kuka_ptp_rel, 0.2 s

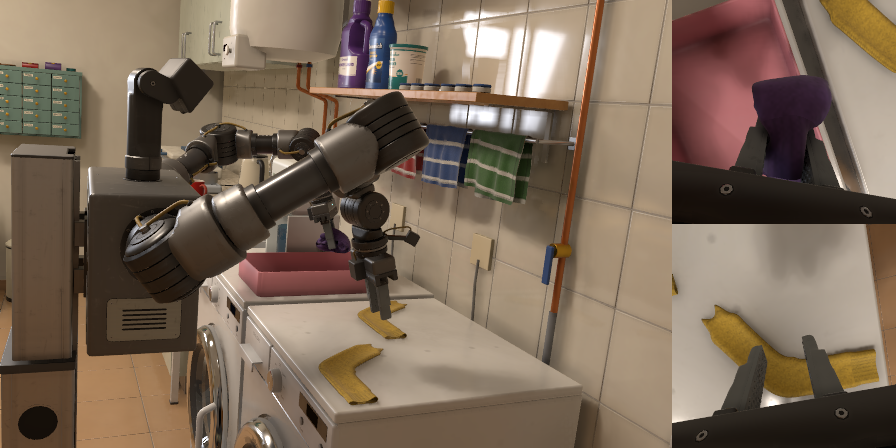R joints 127 16 -114 117 -65 11 8, 500 -116 982, 26 0 -97, 2 -100 0, 36. L joints 121 53 -115 86 -72 16 -87, 602 436 989, 29 -14 -95, -51 -86 -3, 26. Torso joints 636. Base. Camera -50 -1242 1375, 36 92 -18, 93 -35 8

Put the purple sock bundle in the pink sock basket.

L: PTP_REL {A1 -1.03, A2 -1.46, A3 -0.54, A4 -6.52, A5 -0.04, A6 -0.58, A7 1.42}
L: GRIP(26.2)
